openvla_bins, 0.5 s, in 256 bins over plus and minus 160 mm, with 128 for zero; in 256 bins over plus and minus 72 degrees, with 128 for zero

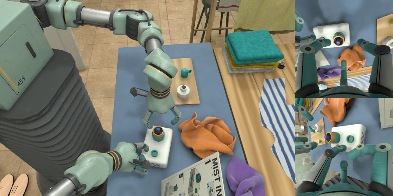R -7 181 786, 59 -2 81, -45 83 34, 9, tips 0 0 147, 16 9 108, -16 9 108. L 45 71 800, 4 60 80, -19 -78 60, 77, tips 0 47 147, 39 -22 147, -41 -24 147. Base. Camera 1636, -6 -61 -79

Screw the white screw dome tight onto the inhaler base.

128 131 133 128 128 128 18 128 128 128 128 128 128 128 128 128 156 82 158 127 124 122 148 128 128 128 128 128 128 128 128 128 128 128 128
